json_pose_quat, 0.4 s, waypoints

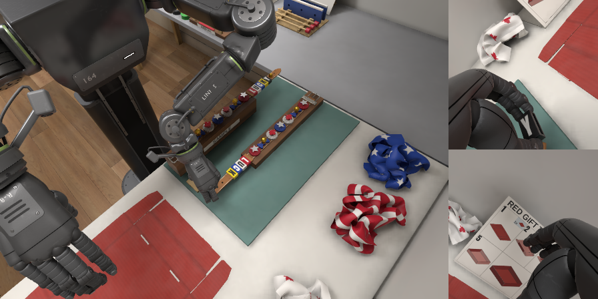R 571 -222 400, 0 0 -100, 100 0 0, 81, tips 13 -10 103, 18 89 104, 3 89 105, -11 90 102, -24 88 86. L 480 -18 82, 0 0 -100, -99 10 0, 27, tips 12 -19 104, 20 -58 105, 5 -59 105, -9 -35 48, -18 -35 43. Base. Camera 772 -135 723, -46 31 -83, 67 74 -9
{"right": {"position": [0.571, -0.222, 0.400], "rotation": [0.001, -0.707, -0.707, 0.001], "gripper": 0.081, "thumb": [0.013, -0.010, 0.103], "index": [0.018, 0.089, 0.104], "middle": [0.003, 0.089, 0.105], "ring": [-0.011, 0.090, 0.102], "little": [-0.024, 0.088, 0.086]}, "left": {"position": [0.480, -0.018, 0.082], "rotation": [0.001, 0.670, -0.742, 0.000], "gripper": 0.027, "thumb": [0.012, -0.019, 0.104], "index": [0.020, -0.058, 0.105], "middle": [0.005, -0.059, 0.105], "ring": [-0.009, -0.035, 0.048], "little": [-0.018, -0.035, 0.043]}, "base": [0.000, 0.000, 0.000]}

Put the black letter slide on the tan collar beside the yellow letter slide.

{"right": {"position": [0.572, -0.222, 0.400]}, "left": {"position": [0.475, -0.029, 0.046], "rotation": [0.001, 0.723, -0.691, 0.000], "gripper": 0.012, "thumb": [0.012, -0.031, 0.101], "index": [0.019, -0.052, 0.104], "middle": [0.005, -0.054, 0.103], "ring": [-0.009, -0.035, 0.047]}}
